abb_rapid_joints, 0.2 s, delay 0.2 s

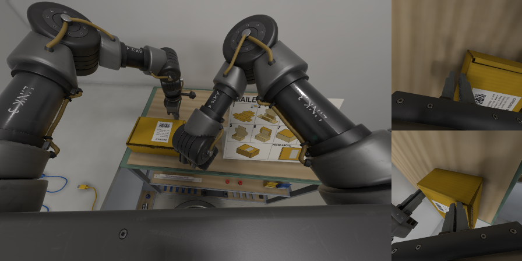R joints 103 -17 -122 129 -69 -55 -37, 407 64 111, 58 43 -70, -79 7 -61, 2. L joints 105 4 -126 82 -57 19 -108, 573 87 97, 0 0 -100, -99 12 0, 10. Torso joints 719. Base. Head -1 54. Camera 122 -2 605, 58 -1 -81, -2 -100 0
T_ROB_R: MoveAbsJ [103.5,-16.7,-122.1,129.4,-68.7,-55.2,-37.0], vmax, fine, tool0;
T_ROB_R: g_MoveTo 2.3;
T_ROB_L: MoveAbsJ [105.1,3.8,-125.8,82.1,-57.4,19.3,-107.7], vmax, fine, tool0;
T_ROB_L: g_MoveTo 10.4;
Set_torso [719.2];
Set_base [0.0,0.0,0.0];
Set_head [-1.1,54.5];

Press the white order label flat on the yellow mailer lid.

T_ROB_R: MoveAbsJ [102.9,-16.3,-122.1,128.8,-68.0,-55.0,-38.4], vmax, fine, tool0;
T_ROB_R: g_MoveTo 6.6;
T_ROB_L: MoveAbsJ [105.4,4.3,-125.3,83.8,-57.6,18.8,-106.8], vmax, fine, tool0;
T_ROB_L: g_MoveTo 11.1;
Set_base [-0.1,0.0,0.0];
